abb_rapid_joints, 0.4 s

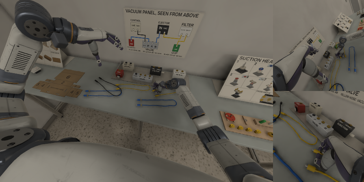R joints 38 12 -37 71 51 -60 2, 616 -8 -5, -19 32 -93, 86 51 0, 0, tips 18 35 105, 19 57 106, 6 43 71, -10 40 63, -21 40 57. L joints 47 66 -13 129 87 -73 13, 459 220 377, 26 -22 -94, -72 60 -35, 96, tips 15 12 123, 21 -106 124, 4 -106 125, -13 -107 122, -28 -104 102. Torso joints 764. Base. Head 14 52. Camera 122 18 608, 59 15 -79, 24 -97 0
T_ROB_R: MoveAbsJ [37.8,12.2,-37.2,71.3,51.3,-59.8,2.2], vmax, fine, tool0;
T_ROB_R: g_MoveTo 0.0;
T_ROB_R: Set_thumb [18.0,35.0,104.7];
T_ROB_R: Set_index [19.0,56.8,106.3];
T_ROB_R: Set_middle [6.2,43.3,71.2];
T_ROB_R: Set_ring [-9.8,40.1,63.1];
T_ROB_R: Set_little [-21.0,39.6,56.9];
T_ROB_L: MoveAbsJ [47.3,65.7,-12.7,129.5,87.1,-73.1,13.3], vmax, fine, tool0;
T_ROB_L: g_MoveTo 96.0;
T_ROB_L: Set_thumb [15.0,12.0,123.1];
T_ROB_L: Set_index [21.1,-105.6,124.2];
T_ROB_L: Set_middle [4.0,-106.2,125.3];
T_ROB_L: Set_ring [-12.5,-106.9,121.5];
T_ROB_L: Set_little [-28.1,-104.4,102.2];
Set_torso [763.8];
Set_base [0.0,0.0,0.0];
Set_head [13.9,52.2];

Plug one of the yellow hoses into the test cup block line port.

T_ROB_R: MoveAbsJ [37.7,12.2,-37.2,71.1,51.3,-59.7,2.1], vmax, fine, tool0;
T_ROB_R: Set_thumb [20.0,51.0,96.6];
T_ROB_R: Set_index [21.8,40.7,97.2];
T_ROB_R: Set_middle [6.3,43.3,66.2];
T_ROB_R: Set_ring [-9.8,40.1,59.1];
T_ROB_R: Set_little [-20.7,40.2,54.1];
T_ROB_L: MoveAbsJ [47.3,65.6,-12.8,129.4,87.1,-73.1,13.3], vmax, fine, tool0;
